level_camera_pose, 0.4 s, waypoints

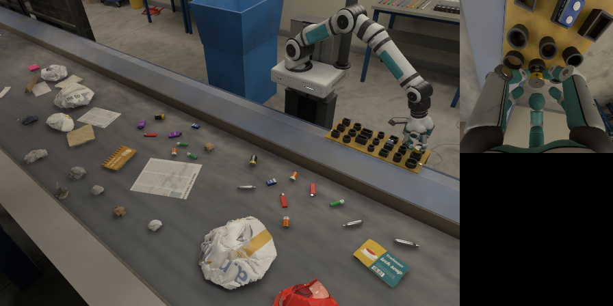R 716 972 1074, 22 97 -10, 94 -18 29, 40, tips 0 -30 147, 29 -10 147, 19 27 147, 13 -17 93, -31 -11 147. Base. Camera 1189, -6 66 75, 100 8 0
R679743518522597490594482529040t500500500i500500500m500500500r500500500l500500500 B500500500

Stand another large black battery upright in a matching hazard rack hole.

R670737519521597491594482528040l499500501
